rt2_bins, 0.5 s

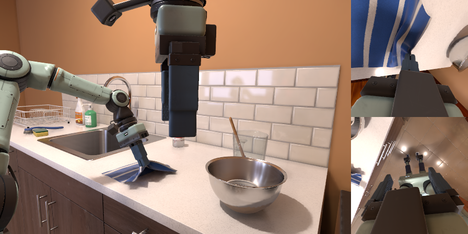R 296 24 273, 0 0 -100, 0 -100 0, 94. L 249 440 60, 39 -28 -88, 71 -52 48, 2. Camera 258 -250 317, 14 98 -15, 99 -14 1

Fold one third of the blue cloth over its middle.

0 128 128 128 128 128 128 0 101 156 109 92 81 105 255
